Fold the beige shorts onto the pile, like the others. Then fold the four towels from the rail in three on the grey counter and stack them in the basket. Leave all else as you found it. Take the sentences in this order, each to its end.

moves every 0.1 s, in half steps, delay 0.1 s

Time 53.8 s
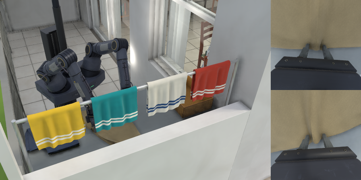C538 R434838578501600501544500410046e404708591 L488838604500600500455500589046e475721655

R499504502
hold
R497506501500500500490 L499504502500500500490
R497506501500500500490 L499504502500500500490
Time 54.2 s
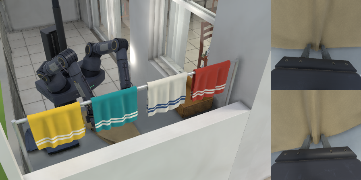C538 R434838578500600500544500410030e404708592 L488838604500600500455500589030e475721655

R497504501500500500490 L499504502500500500490
hold
hold
hold
R497506501500500500491 L499504502498500499491
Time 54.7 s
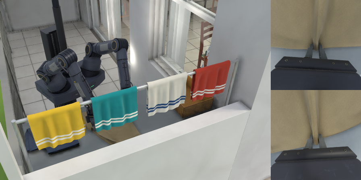C538 R434838578501600501544500410018e404708592 L488838604500600500455500589019e475721655

hold
R497504501499500502494 L498504503500500500494
R499504502499500502494 L498504503502500501494
R499506502500500500494
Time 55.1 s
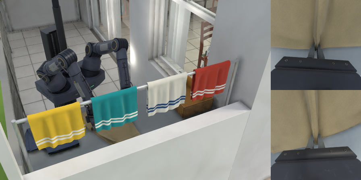C538 R434838578500600500544500410012e404708592 L487838604500600500455500589007e475721655

hold
R497504501
hold
hold
hold
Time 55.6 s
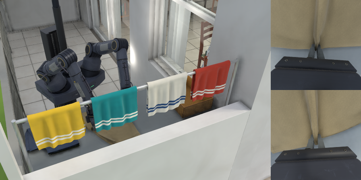C538 R434838578501600501544500410011e404708592 L487838604500600500455500589007e475721655

R497492501 L501494503
R499478502 L501480503
R500468500499500502500 L499468502
R499464502 L497462501
R499462502 L499462502
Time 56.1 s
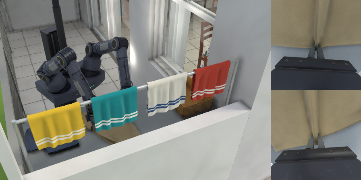C538 R434834578500600500544500410011e402704594 L488834604500600500455500589007e475717658

R499458502 L499460502
R500456500 L499456502
R500456500 L499454502500502500500
R500454500 L500452500
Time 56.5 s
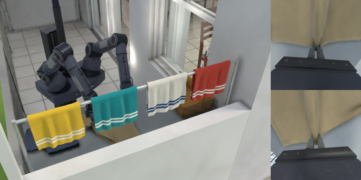C538 R434825578500600500544500410011e397698597 L488825604500600500455500590007e474712661

R501452498499500502500 L500454500
R501450498 L500452500
R499450497 L500450500
R499448497 L499448497498500499500
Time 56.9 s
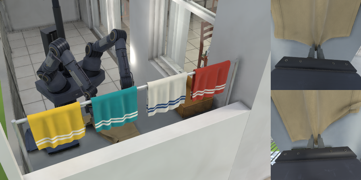C538 R434814577499600500544500410011e391693600 L488814604500600500456500590007e472707665

R499448497498500499500 L499448497
R499448494 L498448496497500501500
R500450493497500498500 L499448494496500499500
R501448491496498499500e471484507 L500448493497500498500
